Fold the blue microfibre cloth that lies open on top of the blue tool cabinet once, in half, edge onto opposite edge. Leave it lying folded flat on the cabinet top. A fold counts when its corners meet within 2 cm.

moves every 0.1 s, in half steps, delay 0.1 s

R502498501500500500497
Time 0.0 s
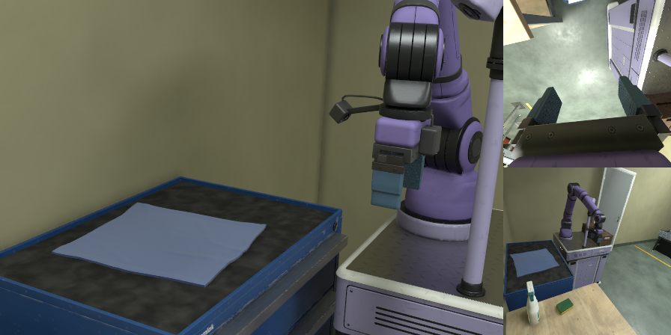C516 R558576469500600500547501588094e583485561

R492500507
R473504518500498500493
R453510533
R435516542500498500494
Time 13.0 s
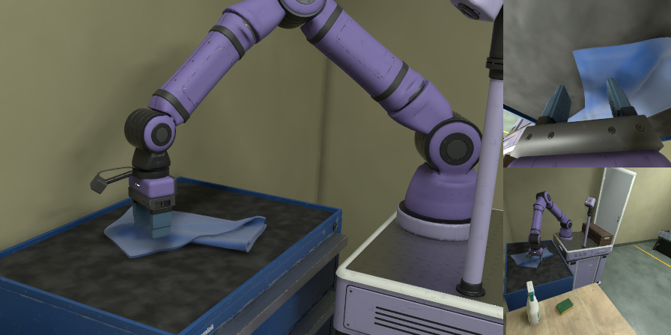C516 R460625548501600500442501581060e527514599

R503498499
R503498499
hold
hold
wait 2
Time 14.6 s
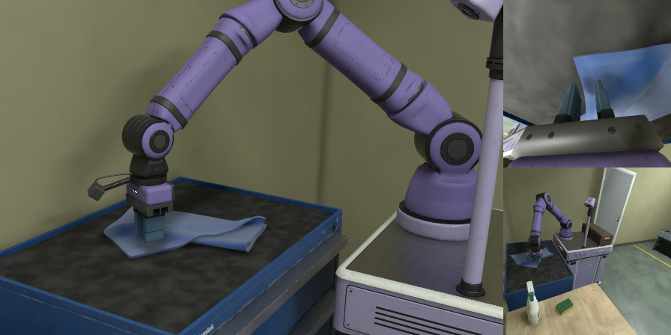C516 R459628547500600500442500581024e525516598

R499524497
R501518498
R501510498
R503506499
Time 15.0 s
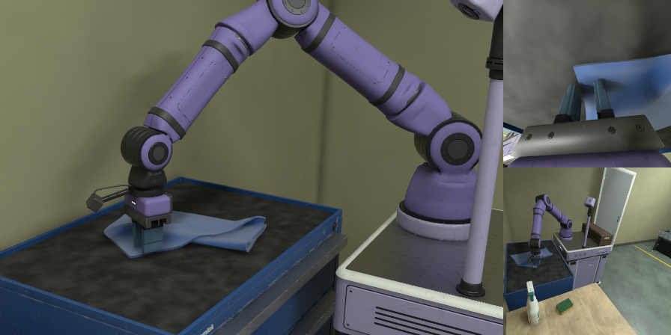C516 R459633546500600500441500581024e523519597

R503502499
R502502501
R502504501
R502504501500500500490
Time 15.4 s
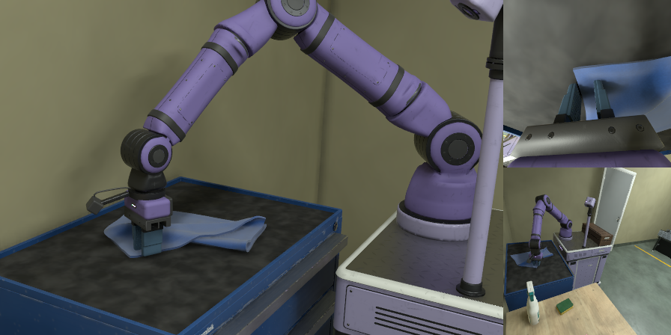C516 R458634546500600500441500581024e523520596

R502502501500500500490
R502502501500500500494
R502502501
R501504503500500500497
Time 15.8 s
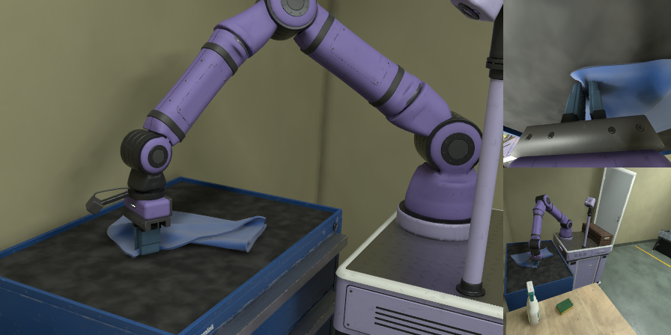C516 R458634546499600500441500581011e523520596

R501502503
R501502503500500500497
R500502504
hold
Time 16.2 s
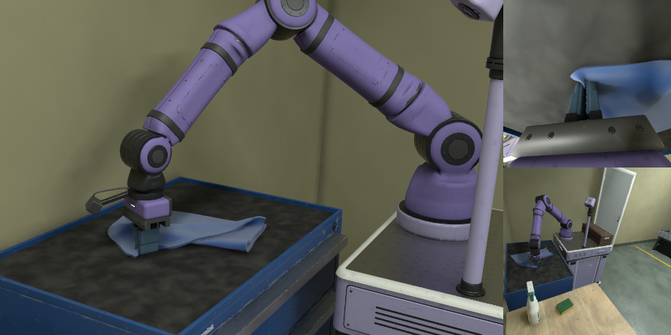C516 R458634547499600500441500581004e522520596

hold
hold
R502488505499506502507
R501474512499512506500
R499456520498520513505
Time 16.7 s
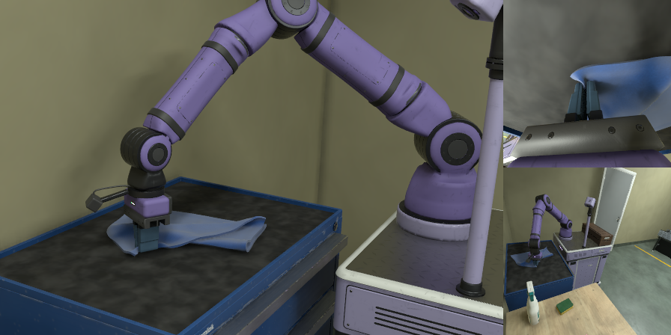C516 R458633548498600500444499583005e523519597

R499444526498526514500
R501442536498530514500
R501444545497532516500
R498446550497530516500
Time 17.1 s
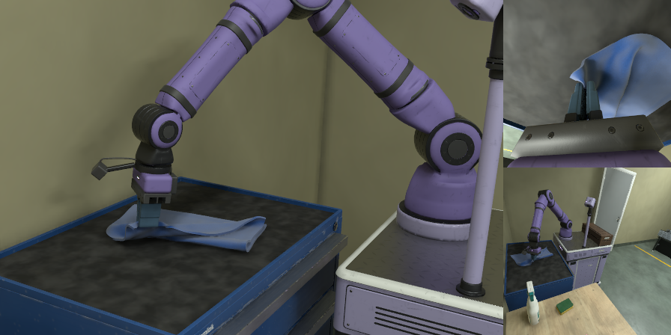C516 R457622554488599499461496592004e531509598

R495450553497532516500
R493458556497532516500
R493466561496532518500
R491476565497532516500
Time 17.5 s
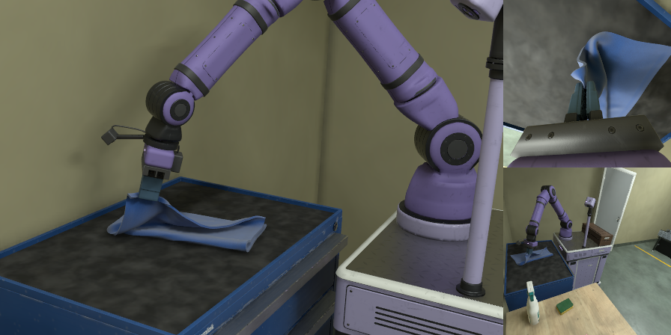C516 R456612568474597501488496599004e543498600

R492484567498532517500
R493492570498530517500
R495498571496532518500
R496506569497532516500
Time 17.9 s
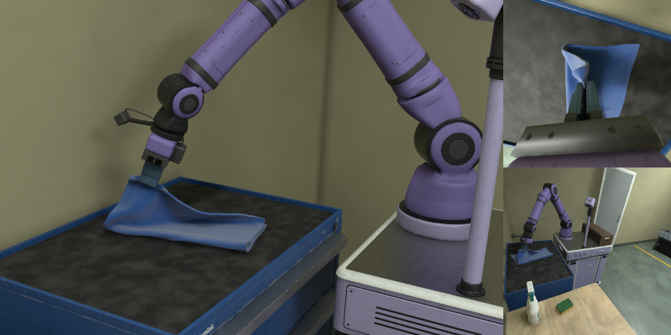C516 R453610583463593506512498599004e547495599

R497512565498530517500
R499516553498526514500
R501516538499520511500
R501508521499510506500
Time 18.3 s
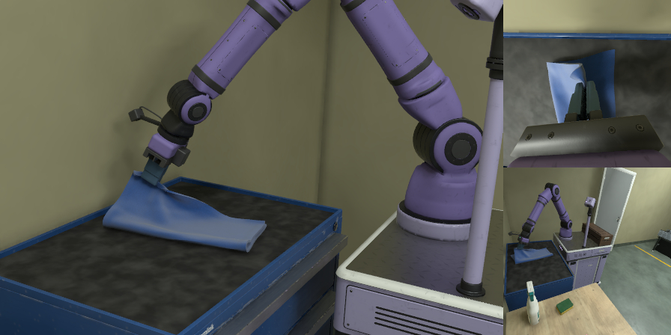C516 R453613594456589511529502596004e548494595

hold
hold
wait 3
R501500498
hold
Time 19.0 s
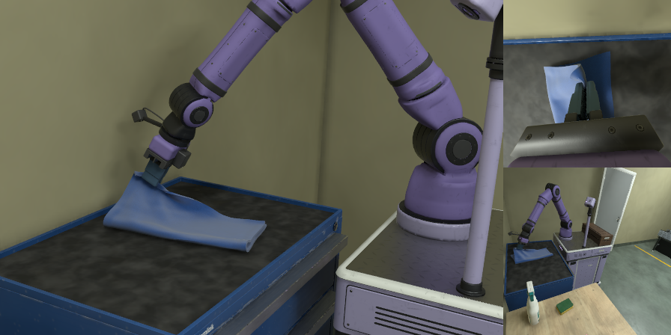C516 R453614596455588512532503595004e547495593

hold
hold
R503498499500502500500
R502504505495500497500
R498512517487498494500
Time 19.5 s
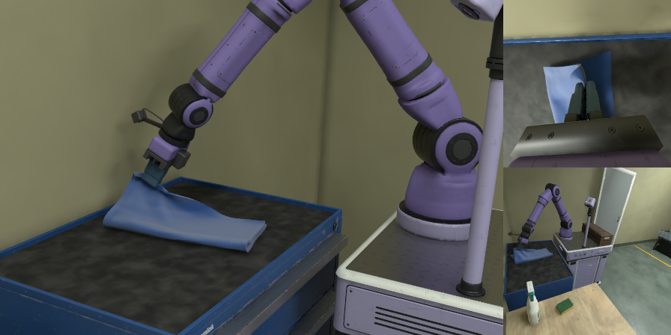C516 R453614596455588512532503595004e547495593

R495520529479498488500
R493526528476496486500
R491532527471496486500e469536620
R490534522471496486500e470548619
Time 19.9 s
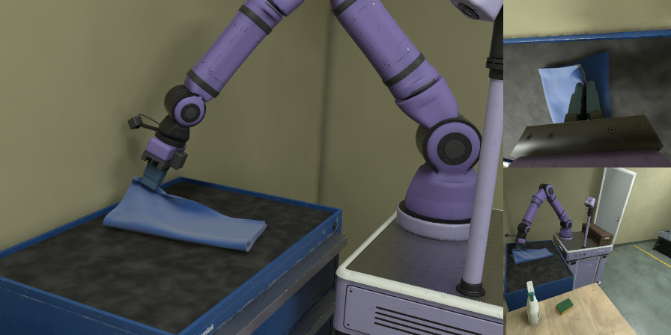C516 R451619600462592500531512594004e542499612

R490536515473496487500e470554612
R496538509475496488500e475556599
R501532503478496490500e480548575
R503522499484498492500
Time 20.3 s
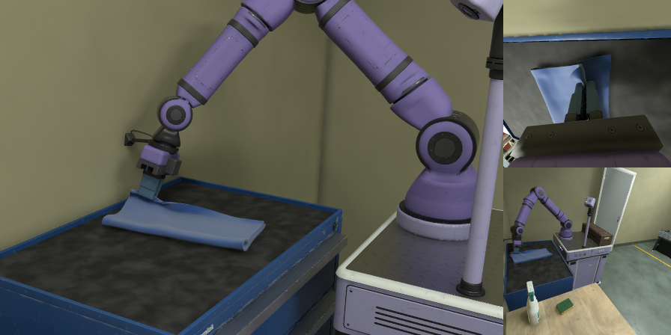C516 R449627604472594481530528591004e536509634

R502512496490500497500
R501504498496500500500
hold
R502498501
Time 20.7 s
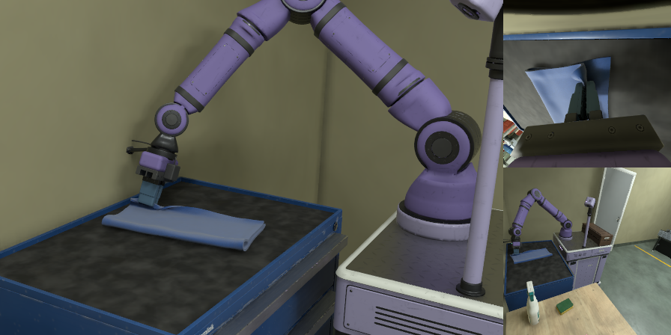C516 R449631604475593473530534589004e534514641

hold
R503496499500500500510
R503494499
R503490499500500500518
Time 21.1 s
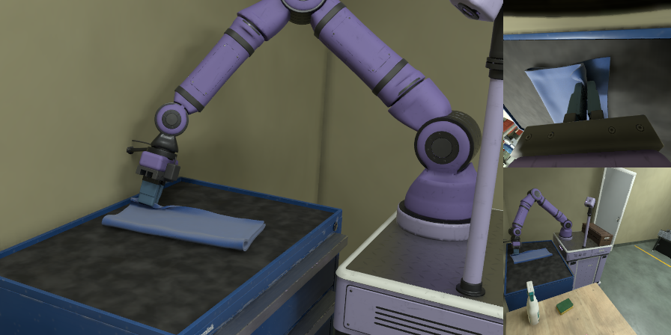C516 R449630604475593473530534589014e534514641

R500486500
R503476499500500500506
R506464496501500498500
R517452493502500496510
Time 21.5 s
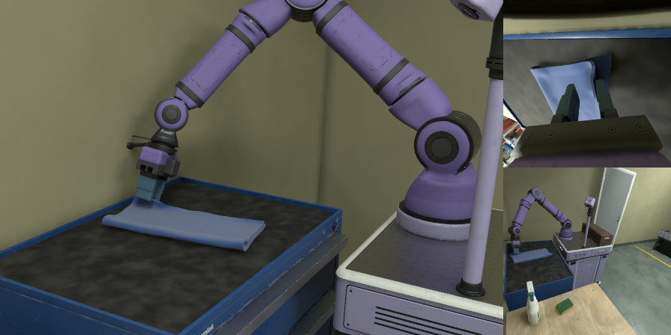C516 R450625604476593473531534589030e537511641

R530440488504498491500
R548434483508498488512
R562436477510498485500
R570440474508498484513
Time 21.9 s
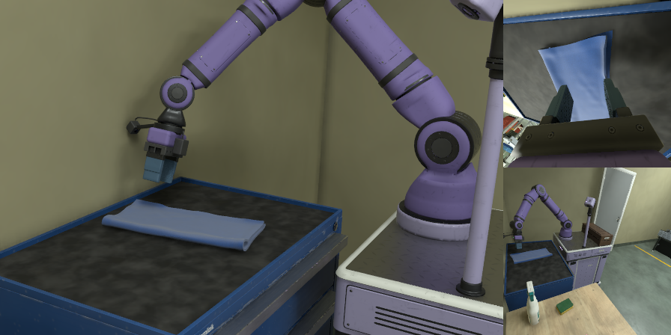C516 R459613601484596478532527591052e546500634

R578444471508498484500
R581450470509498482513
R584454469509498482500
R584458469508500484512
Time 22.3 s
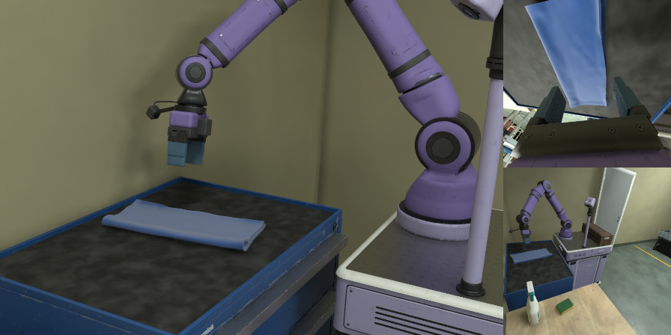C516 R476602594496599483534517593078e557490626

R586460468508498484500
R589462467509498482504e553468472
R589464467509498482500
R584468469508498484500
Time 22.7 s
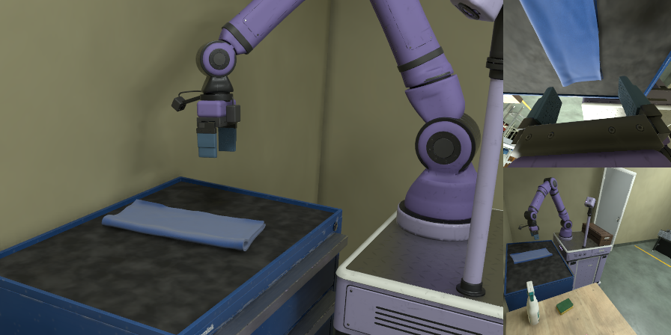C516 R492595589506599489535508593094e567484621

R571474472507498486500
R554480479505500489500
R540486486503500493500
R527492491503498495500
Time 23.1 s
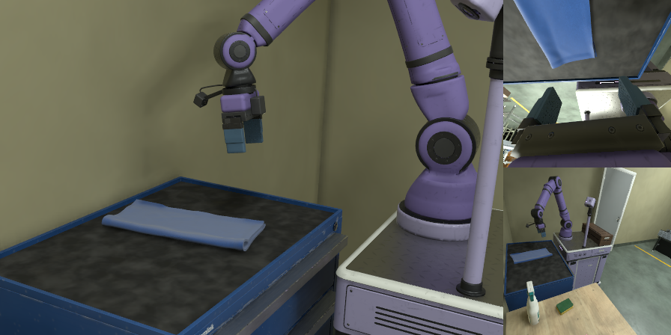C516 R507590583516599494534501594094e577479615

hold
hold
hold
R487498505502500505500
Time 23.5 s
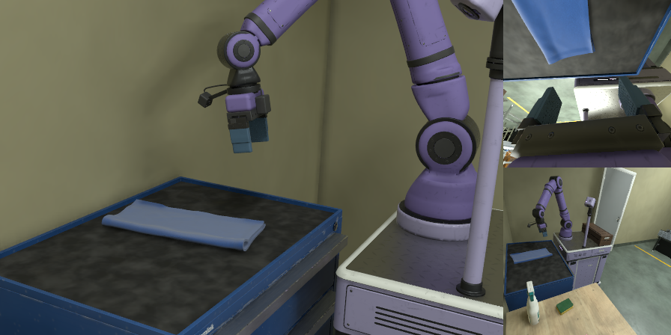C516 R508589583517598494534500594094e578479615

R468498511505502513500
R455498516505502518500
R449498518507500519500
R456500517506500516500
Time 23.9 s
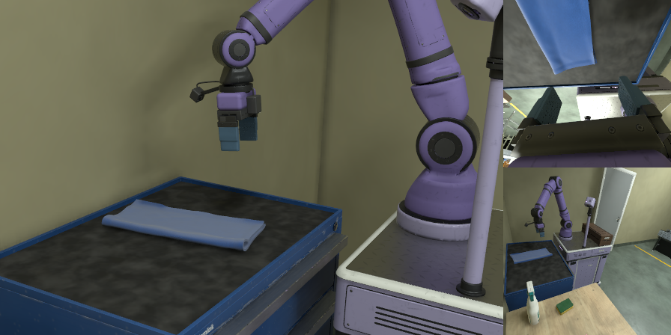C516 R498589586506600498534500594094e576479615

R469498509505500513500
R485498504
hold
hold
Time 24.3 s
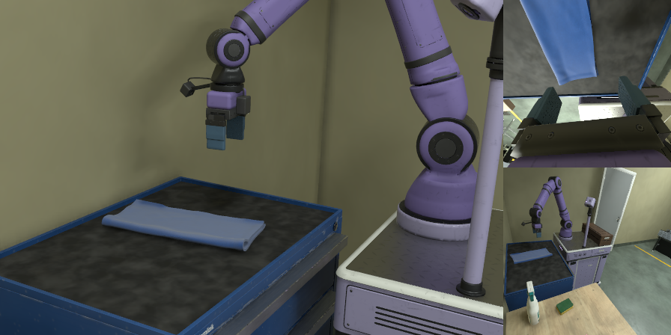C516 R494589588500600500534500594094e574480615

hold
R481502507501500503490
R461508512501500503475
R443514517
R433520519501500503482
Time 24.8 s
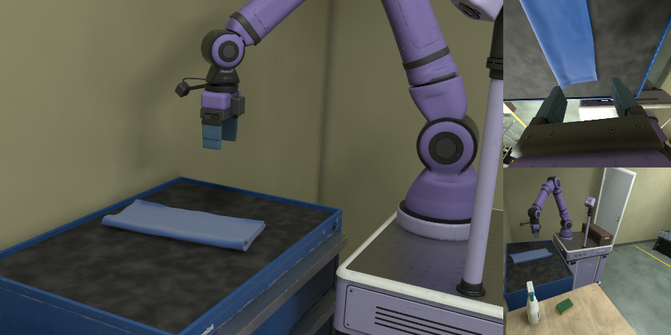C516 R489590589499600500534500594069e571481616

R424530524e431538524
R422538524503500504481e427544523
R420548524502500505500
R424554519502500505481
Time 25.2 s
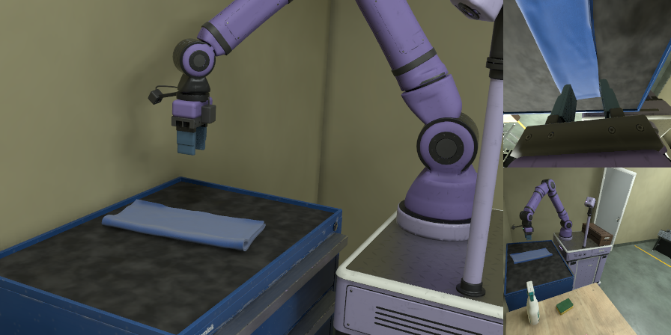C516 R471598595497600501534500594032e552492621

R428560521
R432566521502500505487
R439570520
R446572516502500505500
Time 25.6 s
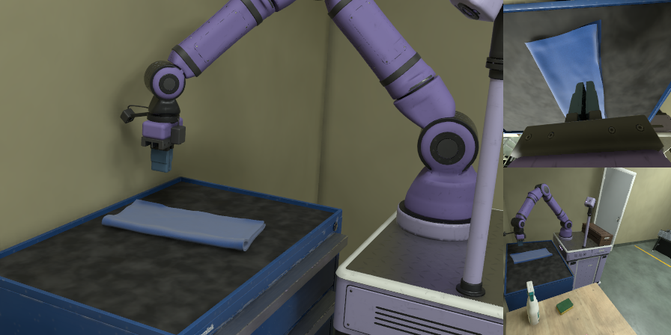C516 R457610599495600502534500594000e541501622

R456568512
R470560508
R480552508501500503500
R488538503
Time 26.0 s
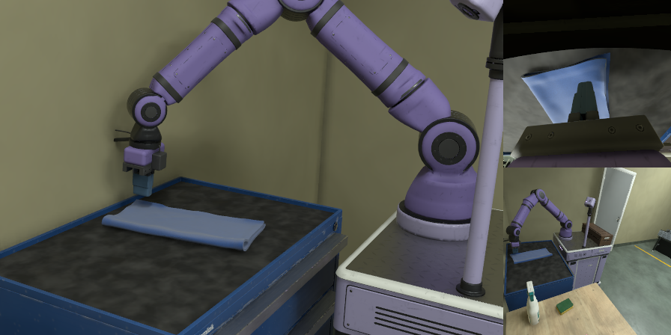C516 R446625602493600503534500594000e529513623

R496526500501500503500
R500514500e493510505
R503504499
hold
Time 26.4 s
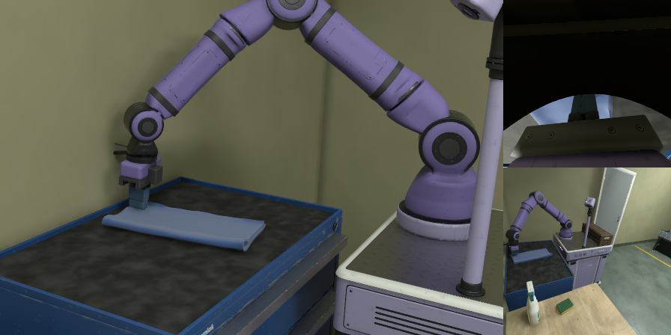C516 R444632603492600504534499594000e526517623

hold
hold
R501500498
R502502496497500501500
R504502500497500501512
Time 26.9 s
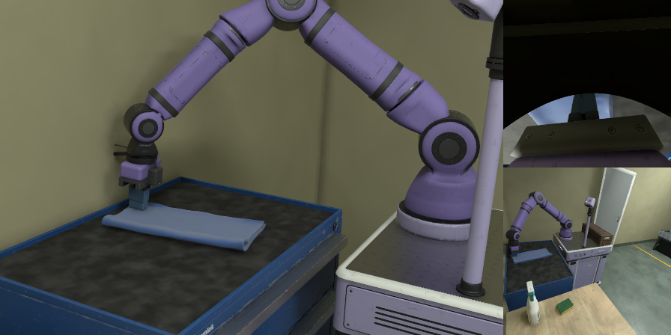C516 R444633602491600503534500594000e526517623

R505500507
R506498512500500500524
R506498514
R506498514500500500536
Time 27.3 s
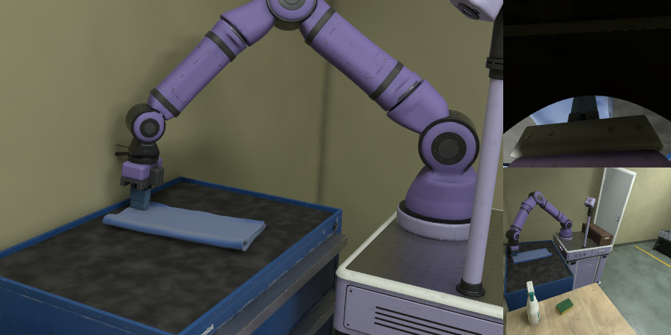C516 R445633604491600502534501594006e527517625

R507498512
R507498512500500500521
R506500512
R505500509
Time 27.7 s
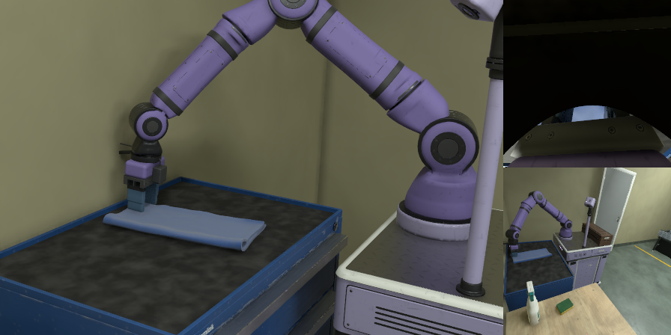C516 R446633607492600502534501594048e527516626

hold
hold
hold
R502486501
R503474499502500501507
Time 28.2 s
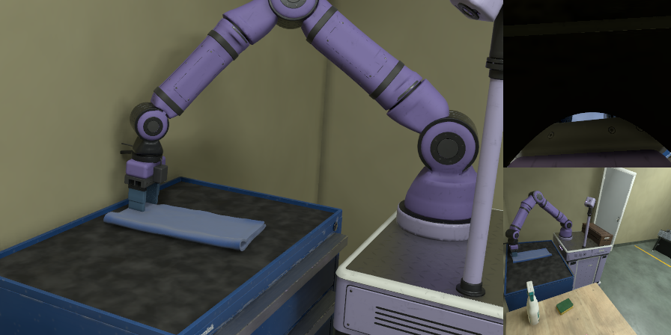C516 R447633608492600502534501594048e528516627

R505458498500500500500
R506446496499500497512
R514430494500500496500
R524420487500500496513
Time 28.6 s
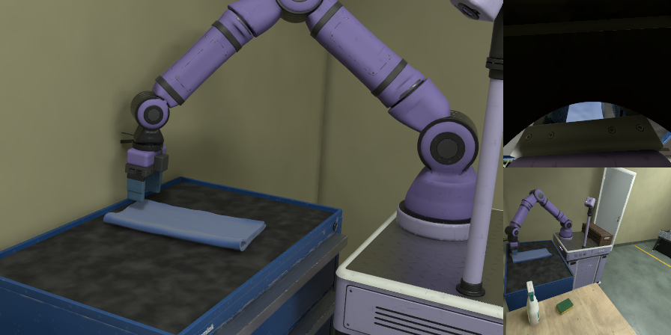C516 R447625608492600502534501594067e531512627

R537414482500500496500
R546414478498500495514
R552418474498500495500
R560424473498500495500
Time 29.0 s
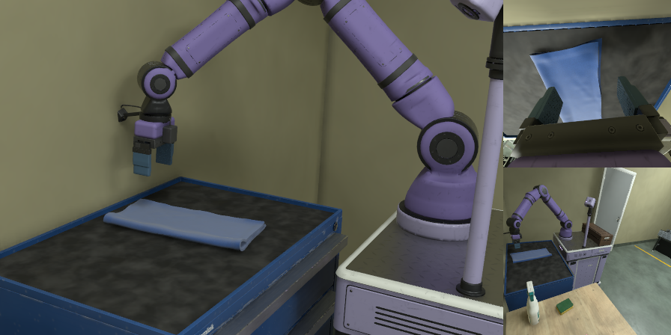C516 R456605603496600501534500594094e545498624

R558438472e554460495
R552450476500500496500e545468495
R541466480
R529478485499500497500
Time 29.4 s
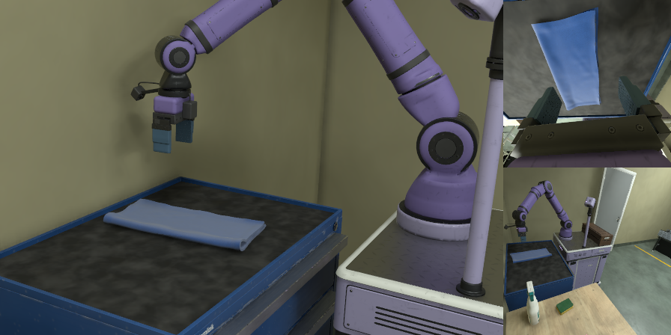C516 R467593598499600501534499594094e555491622

R517488493
hold
hold
hold
